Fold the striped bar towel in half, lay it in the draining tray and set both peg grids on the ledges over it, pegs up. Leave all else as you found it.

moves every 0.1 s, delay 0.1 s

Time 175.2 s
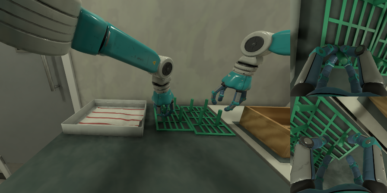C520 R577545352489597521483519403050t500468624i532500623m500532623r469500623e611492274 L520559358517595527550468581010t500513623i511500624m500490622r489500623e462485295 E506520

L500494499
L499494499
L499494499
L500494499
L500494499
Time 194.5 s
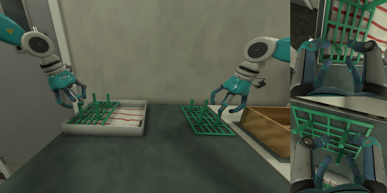C520 R576548352486595527434511425049t500469623i532500623m500531623r469500623e613496272 L431542355520594527554466577046t500529623i530500623m500471623r471500623e385456287 E506520

R500505499500514505500 L497480495
R500506500500514505500 L494481491
R500507500500515506500 L490483487
R500509499499513505500 L485483484
R500509499499510504500 L483483481
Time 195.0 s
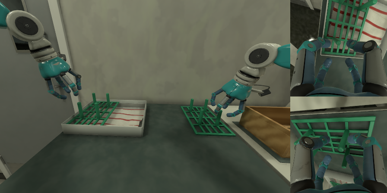C520 R576551353484594531416503446049t500469623i532500623m500531623r469500623e614500270 L428532351520594528554466577046t500529623i530500623m500471623r470500623e381451281 E506520

R500509500500506502500 L481485478
R500510500 L478488475e481491474
R500509499 L479491475
R500507499 L481493477
R500505499 L484495482
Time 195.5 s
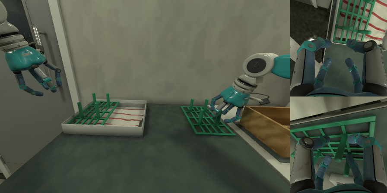C520 R576557353484594531411500454049t500469623i532500623m500531623r469500623e613503269 L418525340520594528554466577046t500529623i530500623m500471623r470500623e371446269 E506520

R499503499 L488496487
R499501499 L494497493
R500500499 L498498497
hold
hold
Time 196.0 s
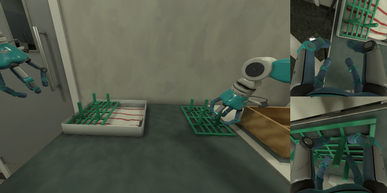C520 R576559353484594531411500454049t500469623i532500623m500531623r469500623e612504269 L413524334520594528554466577046t500529623i530500623m500471623r470500623e367447262 E506520

Rt500503500i498500500m500498500r502500500
Rt500506500i495500500m500495500r505500500
Ri495500500m500495500 L500498499
Rt500504500i494500500m500495500r505500500
Rt500503499i497500499m500497499r503500499
Rt500507497i491500497m500491497r509500497
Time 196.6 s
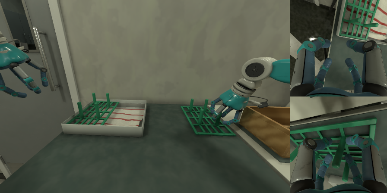C520 R576560353484594531411500454038t500475623i527500623m500526623r473500623e612504269 L412524334520594527554466577046t500529623i530500623m500471623r470500623e367447262 E506520

Rt500501500i499500500m500499500r501500500
Rt500504499i494500498m500494498r505500498
Rt500502501i498500501m500498501r501500501
Rt500503501r502500501
Rt500502501i498500502m500498502r501500502
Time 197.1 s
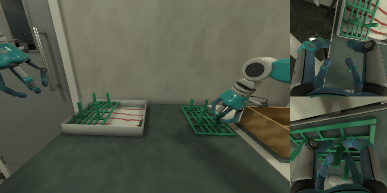C520 R576560353484594531411500454025t500481623i520500622m500520622r479500622e612504269 L412524334520594527554466577046t500529623i530500623m500471623r470500623e367447262 E506520

Ri497500501m500498501r503500501
Rt500504498i494500498m500494498r506500498
Rt500501500i499500500m500499500r502500500
Ri498500500m500499500r501500500
Rt500503501i497500501m500497501r503500501
Ri496500500m500496500
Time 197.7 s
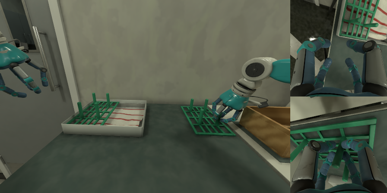C520 R576560353484594531411500454020t500483623i517500623m500517623r482500623e612504269 L412524334520594527554466577046t500529623i530500623m500471623r470500623e367447262 E506520

Rt500502500i498500500m500498500r503500500
Rt500503498i494500497m500494497r505500497
Rt500506496i488500494m500489494r510500494
Rt500510493i482500489m500482489r516500490
Rt500509495i482500489m500483490r515500491
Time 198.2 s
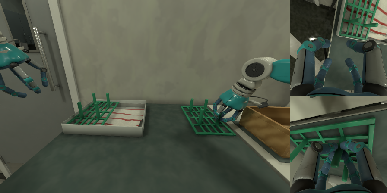C520 R576560353484594531411500454010t500489621i513500622m500513622r488500621e612504269 L412524334520594527554466577046t500529623i530500623m500471623r470500623e367447262 E506520

Rt500507497i485500492m500486492r513500493
Rt500506497i485500492m500485492
Ri484500491m500485491r514500492
Rt500507496
Rm500484491
Ri483500490r515500491
Rt500508495m500484490
Rm500483490
Ri482500489r516500490
R500497499
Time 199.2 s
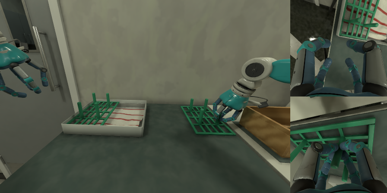C520 R576560353484594531411500454008t500490620i512500622m500512622r488500621e612504269 L412524334520594527554466577046t500529623i530500623m500471623r470500623e367447262 E506520

R500496499
hold
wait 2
R500496499
R501495499501500501500
R501492499502500501500
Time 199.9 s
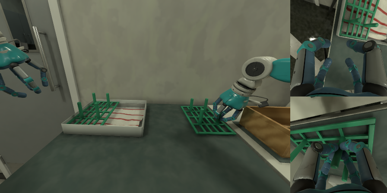C520 R576559353484594531411500454008t500490620i512500622m500512622r488500621e612504269 L412524334520594527554466577046t500529623i530500623m500471623r470500623e367447262 E506520

R501490498502500501500
R500488498502500501500
R499487499
R497485500501500501500
R495483500
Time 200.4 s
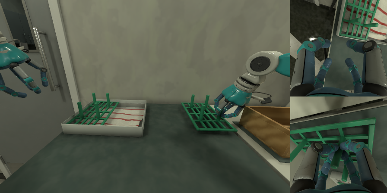C520 R576554353483593534411500454008t500490620i512500622m500512622r488500621e614503268 L412524334520594527554466577046t500529623i530500623m500471623r470500623e367447262 E506520

R494483500501500500500
R493483500
R491484499
R488486498
R484488497
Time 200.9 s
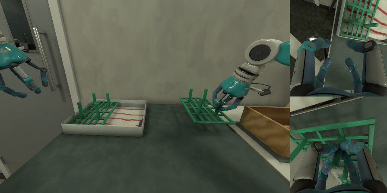C520 R572547353483592534411500454008t500490620i512500622m500512622r488500621e614500270 L412524334520594527554466577046t500529623i530500623m500471623r470500623e367447262 E506520

R482489497
R484491498
R487492499
R489493499e497495504
R491494499
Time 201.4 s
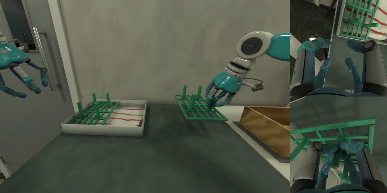C520 R564543352483592534411500454008t500490620i512500622m500512622r488500621e611498272 L412524334520594527554466577046t500529623i530500623m500471623r470500623e367447262 E506520

hold
R499497499
R500497499
Rt500507496i482501490r516501490
R499497499i482501490r516501490
R496497499i482501490r516501490
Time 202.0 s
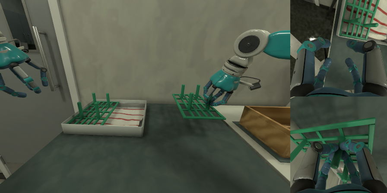C520 R562542352482592534411500454009t500490620i512500622m500512622r488500621e611497273 L412524334520594527554466577046t500529623i530500623m500471623r470500623e367447262 E506520

R491497499i482501490r516501490
R486498498i482501490r516501490
R481497498i482501490r517501490
R477497498i482501490r517501490
R473498498i482501490r517501490
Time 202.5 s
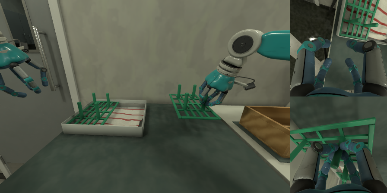C520 R556542352482592534411500454009t500490621i512500622m500512622r488500621e608497275 L412524334520594527554466577046t500529623i530500623m500471623r470500623e367447262 E506520

R469499498i482501490r516501490
R465499499i482501489r517501489
R462499499i482501489r517501489
R460499498i482501489r517501489
R461497498501501500500i482502489r517501489
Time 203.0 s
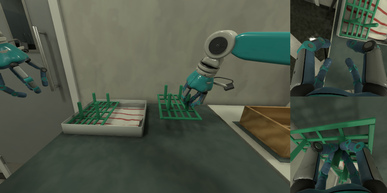C520 R539543352482592534411500454009t500490621i512500622m500512622r488500621e597498280 L412524334520594527554466577046t500529623i530500623m500471623r470500623e367447262 E506520

R462496498i482502489r517502489
R463496499i482502489r517502489
R463496499i482502489r517502489
R465497499i483502489r517502489
R465498498i483502489r517502489
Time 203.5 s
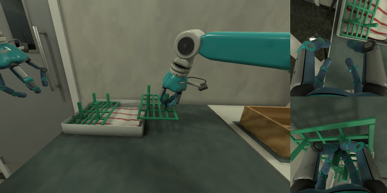C520 R518542351483592534411500455009t500490621i512500622m500512622r488500621e581498285 L412524334520594527554466577046t500529623i530500623m500471623r470500623e367447262 E506520

R465499497i483502490m499483490r517502489
R464499496i482502490m499483490r517502489
R466500496i483502490m499483490r517502489
R470500497i482502490m499483490r517502489
R476501498i482502490m499483490r517502489
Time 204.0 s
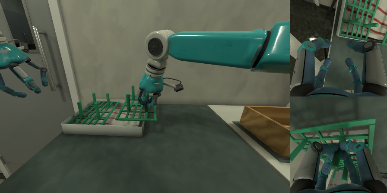C520 R499543350483592534411500455008t500490621i512500622m500512622r489500621e565497286 L412524334520594527554466577046t500529623i530500623m500471623r470500623e367447262 E506520

R480502499i482502490m499483490r517502489
R484504499i483502490m499483490r517502489
R488503500i483502490m499483490r517502489
R492502500i483502490m499483490r517502489
R494501500i483502490m499483490r517502489
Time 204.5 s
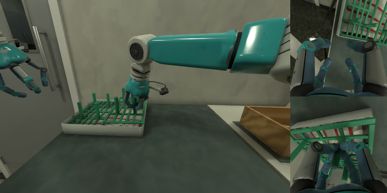C520 R489546350483592534411500455008t500490621i512500622m500512622r488500621e554496285 L412524334520594527554466577046t500529623i530500623m500471623r470500623e367447262 E506520

Ri483502490m499483490r517502489
R499498499i483502490m499483490r517502489
Ri483502490m499483490r517502489
Ri483502490m499483490r517502489
Ri483502490m499483490r517502489
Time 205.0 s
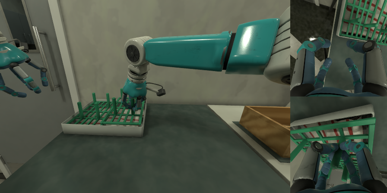C520 R487546350483592535411500455008t500490621i512500622m500512622r488500621e552496285 L412524334520594527554466577046t500529623i530500623m500471623r470500623e367447262 E506520

Ri483502490m499483490r517502489
Ri483502490m499483490r517502489
R500498500i483502490m499483490r517502489
R500499501i483502490m499483490r517502489
R500499501i483502490m499483490r517502489
